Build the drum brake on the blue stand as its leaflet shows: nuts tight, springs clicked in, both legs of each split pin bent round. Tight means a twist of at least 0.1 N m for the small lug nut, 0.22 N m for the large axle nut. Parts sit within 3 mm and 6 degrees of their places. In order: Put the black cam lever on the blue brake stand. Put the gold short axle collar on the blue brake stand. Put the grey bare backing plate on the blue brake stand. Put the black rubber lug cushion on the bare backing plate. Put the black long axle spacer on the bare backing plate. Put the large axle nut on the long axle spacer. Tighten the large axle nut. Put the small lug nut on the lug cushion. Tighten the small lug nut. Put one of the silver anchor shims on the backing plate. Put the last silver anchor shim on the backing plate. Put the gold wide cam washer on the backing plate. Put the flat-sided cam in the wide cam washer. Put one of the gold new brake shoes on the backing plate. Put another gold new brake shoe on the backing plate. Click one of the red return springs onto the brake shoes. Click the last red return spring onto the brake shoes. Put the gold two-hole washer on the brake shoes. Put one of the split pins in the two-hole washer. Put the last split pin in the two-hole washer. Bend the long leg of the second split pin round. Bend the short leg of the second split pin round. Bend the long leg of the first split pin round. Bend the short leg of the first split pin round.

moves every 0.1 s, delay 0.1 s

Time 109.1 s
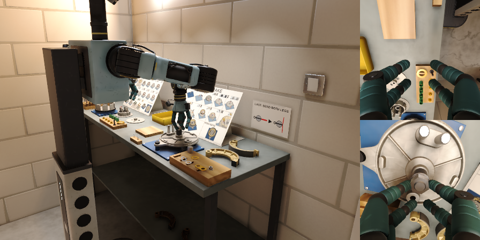C518 R497610569505600493575500566023t518481631i519520631m481513629r481487629e517542500 L421587631500600500419500441032t519524631i519476631m481476631r481523631e345524632

R490500495500579500500i500496499r500498501
R489500497500579500500
R489500499500579500500i499496499m500502500
R489500502500578500500t501504499r500499500
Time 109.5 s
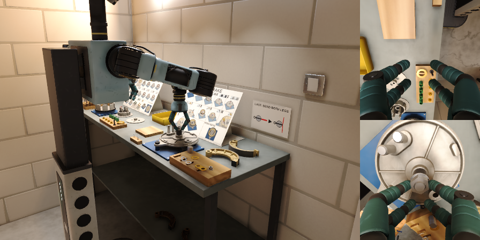C518 R494610568498600491599501485024t518480632i519520631m481515630r481485630e516546499 L421587631500600500419500441032t519524631i519476631m481476631r481523631e345524632

R491500503500569500500i499497499e496511498
R493500503499556500500i499496499e497507499
R496500502500537500500t500505499i499495499m500499500r500501500
Ri499493498m500497499r500502499
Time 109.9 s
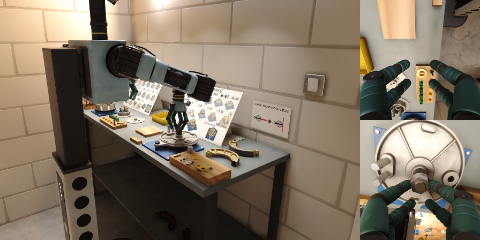C518 R491610569493600494566500425024t518481632i519520631m481516630r481485630e515549499 L421587631500600500419500441032t519524631i519476631m481476631r481523631e345524632

Rt500505498i499493498
Ri499494498m500499500
Ri499495498r500499500
Ri499494498r500501500
R500500498500499500500t500503500i500497499
R500500498500497500500t500500501i500500501r500501500
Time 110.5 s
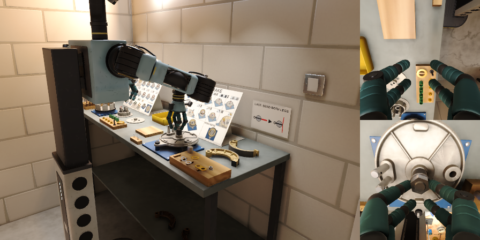C518 R491610569493600495564501423023t518480631i519520631m481515630r481486629e515550498 L421587631500600500419500441032t519524631i519476631m481476631r481523631e345524632

R501500497500489500500t500498500i500502500m500502500r500497500
R503500496500477500500t500496499i500504500m500504500r500495500
R505500495500460500500t500493499i500507499m500509500r500490500
R507499495500443500500i500505500m500509501r500491501
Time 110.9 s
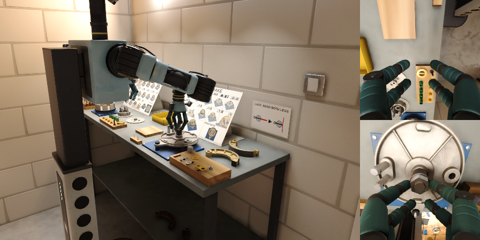C518 R492610569494600493578500438032t518476631i519524631m481518630r481482630e516549499 L421587631500600500419500441032t519524631i519476631m481476631r481523631e345524632

R509499496500430500500t500497500m500507501r500492501e504486505
R511499497500424500500m500504501e504485505
R511499499500421500500t500501500m500503501r500497501e504485504
R511499501500420500500e503487504
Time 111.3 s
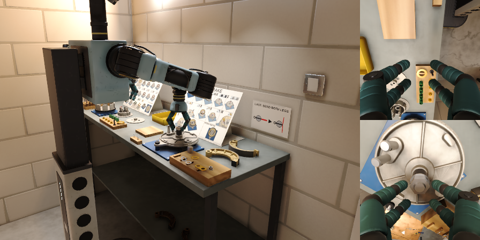C518 R495610568500600491600500501038t518473631i519527631m481525631r481475630e517545500 L421587631500600500419500441032t519524631i519476631m481476631r481523631e345524632

R510499504500420500500e503487503
R509499506500420500500e503487502
R507499508500420500500e502487504
R505499509500419500500e502488503
